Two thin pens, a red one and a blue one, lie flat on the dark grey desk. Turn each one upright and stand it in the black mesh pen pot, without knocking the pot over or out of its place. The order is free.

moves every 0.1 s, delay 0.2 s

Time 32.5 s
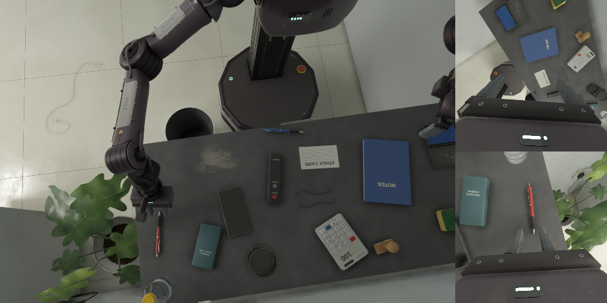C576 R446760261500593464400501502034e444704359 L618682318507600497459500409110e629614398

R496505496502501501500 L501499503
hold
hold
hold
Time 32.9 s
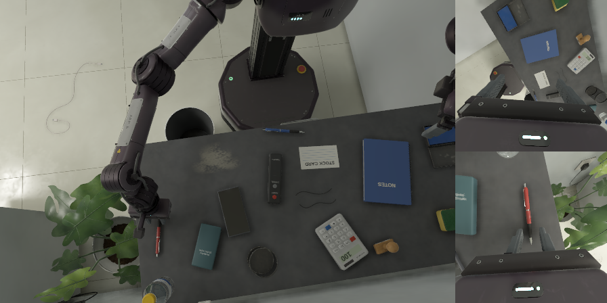C576 R445764258499595469400500503034e449702353 L618682319507600497460500408110e629614399

hold
hold
R501498502
R501498503 L502499502
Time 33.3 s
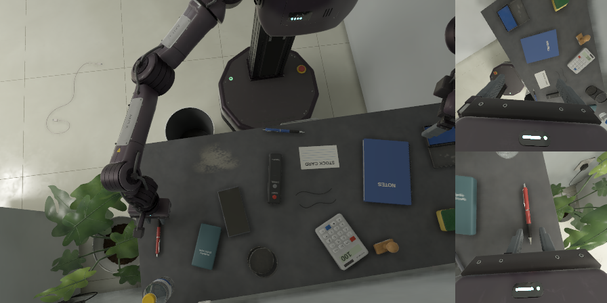C576 R444764258499595469400500503034e449703353 L618682319507600497460500408110e629614398

hold
hold
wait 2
R502501501
R503503501500499500500
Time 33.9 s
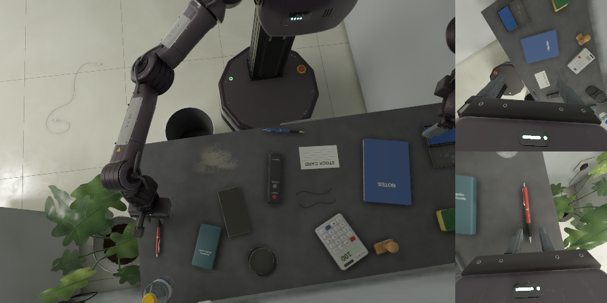C576 R444764258499595469400500503034e449703353 L619681319507600497460500408110e629614399

R503504502
R502504502
R501504501
R501504501
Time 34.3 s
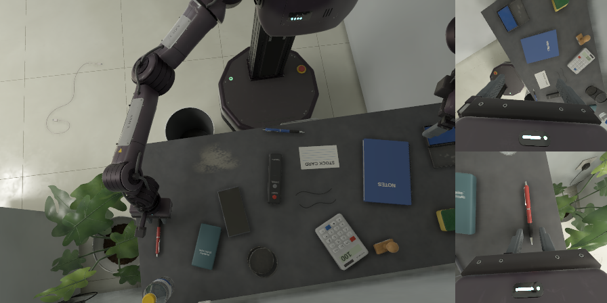C576 R445766258499595469400500502034e449704353 L619681319507600497460500408110e629614399

R501504502
R501504502
R501503502
R501503502
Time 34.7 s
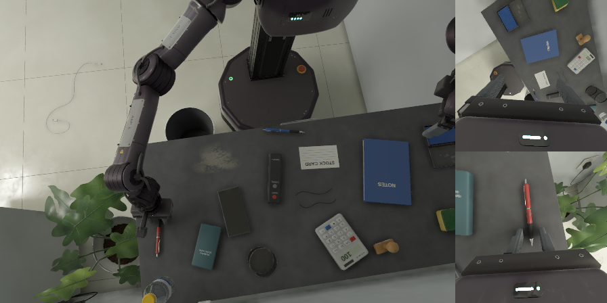C576 R445768258499595469400500502034e450704354 L619681319507600497460500408110e629614399

R500503501
R500504501
R500507501
R500500501
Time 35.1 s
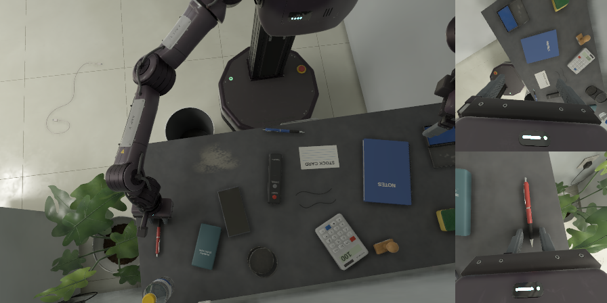C576 R445769258500595469400500502034e450705354 L619681319507600497460500408110e629614399

hold
hold
R501500501 L501499502
hold
